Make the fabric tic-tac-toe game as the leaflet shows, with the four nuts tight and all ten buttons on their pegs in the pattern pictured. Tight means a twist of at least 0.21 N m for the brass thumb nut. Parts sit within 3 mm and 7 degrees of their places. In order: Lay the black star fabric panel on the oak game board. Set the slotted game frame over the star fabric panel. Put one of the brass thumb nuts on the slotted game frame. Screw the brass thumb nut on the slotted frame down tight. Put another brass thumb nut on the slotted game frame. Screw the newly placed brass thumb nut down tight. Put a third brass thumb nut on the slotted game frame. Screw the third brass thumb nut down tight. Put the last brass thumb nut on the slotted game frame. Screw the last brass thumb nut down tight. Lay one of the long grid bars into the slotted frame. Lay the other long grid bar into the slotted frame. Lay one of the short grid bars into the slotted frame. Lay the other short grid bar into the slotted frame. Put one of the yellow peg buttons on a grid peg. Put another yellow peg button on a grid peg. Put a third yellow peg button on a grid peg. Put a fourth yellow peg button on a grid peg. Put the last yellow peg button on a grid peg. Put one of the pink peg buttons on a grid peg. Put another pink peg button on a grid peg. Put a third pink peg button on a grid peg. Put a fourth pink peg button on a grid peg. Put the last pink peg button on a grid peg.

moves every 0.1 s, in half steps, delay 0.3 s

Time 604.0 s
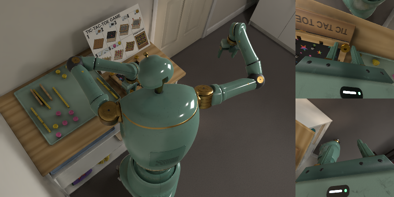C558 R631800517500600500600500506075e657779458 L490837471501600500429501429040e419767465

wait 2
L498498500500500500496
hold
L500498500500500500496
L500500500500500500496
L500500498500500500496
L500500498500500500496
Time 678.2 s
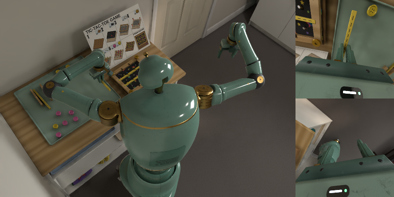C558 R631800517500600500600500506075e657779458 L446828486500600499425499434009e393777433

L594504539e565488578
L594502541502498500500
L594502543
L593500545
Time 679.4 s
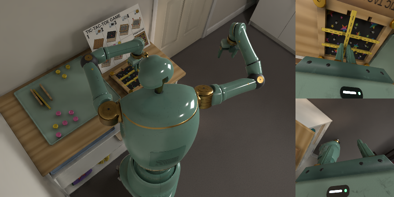C558 R632800517500600500600500506075e657779458 L498830510500600498427499432009e434773475

L500516500
L496516500502500500500
L496516500
L498514500
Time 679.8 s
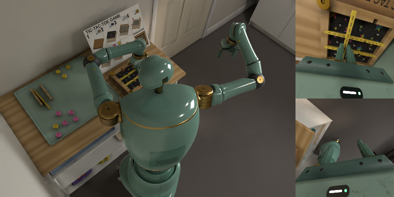C558 R632800517500600500600500506075e657779458 L500833512500600499427499432009e437775476

hold
hold
L500498498
hold
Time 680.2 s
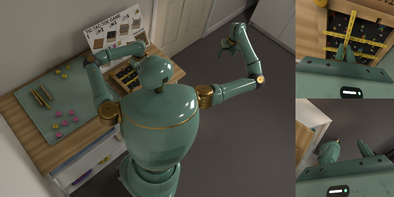C558 R631800517500600500600500506075e657779458 L499836512500600500427500432009e436778476

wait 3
L500500496
L499500494
L497500494
hold
L500500498
hold
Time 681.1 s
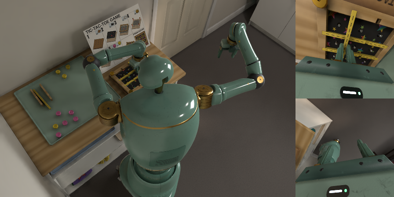C558 R631800517500600500600500506075e657779458 L499836511500600500427500432009e436778476

L500502498
L500504498
hold
L498502498
L498504498
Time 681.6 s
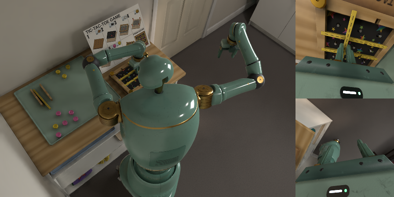C558 R631800517500600500600500506075e657779458 L499836511500600500427500432009e436778476

L500504498
L500498498
hold
hold
hold
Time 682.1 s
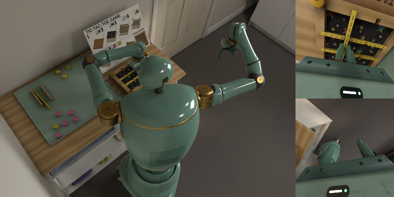C558 R631800517500600500600500506075e657779458 L499837511500600500427500432009e435779476

hold
L500500500
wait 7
L500498500
hold
hold
L500500500
L500502500
L500502500
L500502500
L500504500
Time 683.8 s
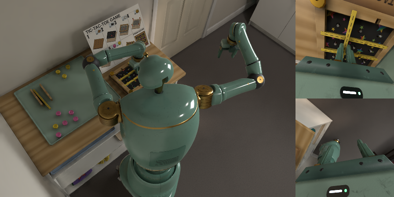C558 R631800517500600500600500506075e657779458 L499837511500600500427500432009e436778476

hold
L500504500
L500504500
L498506500
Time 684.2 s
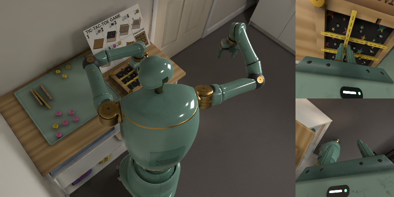C558 R631800517500600500600500506075e657779458 L499837511500600499427500432009e436779476

hold
L500504498
L500502498
L498504498
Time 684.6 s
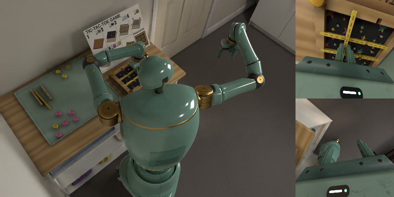C558 R631800517500600500600500506075e657779458 L499838511500600499427500432009e436779476

L498504500
hold
L500504498
hold
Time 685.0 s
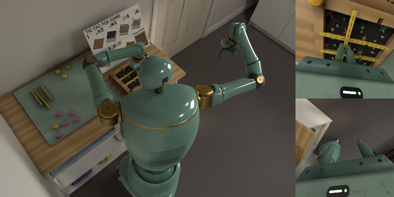C558 R631800517500600500600500506075e657779458 L499839511500600500427500432009e435780476

hold
hold
hold
hold
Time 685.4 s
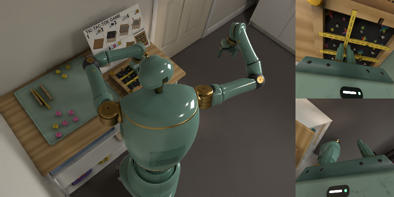C558 R632800517500600500600500506075e657779458 L499839511500600500427500432009e435780476

hold
hold
hold
L500502500
L500504500
hold
L500506498
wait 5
L500504500
L500500500498500500508
hold
hold
hold
L500498498
hold
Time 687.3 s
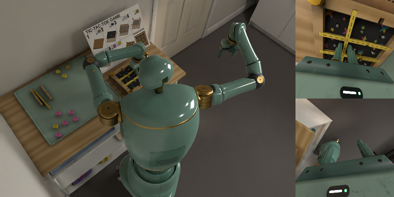C558 R631800517500600500600500506075e657779458 L499840511500600499427499432017e436780476

hold
L500490498
L500480498
L502472498
L500466498
L495460495
L483458492
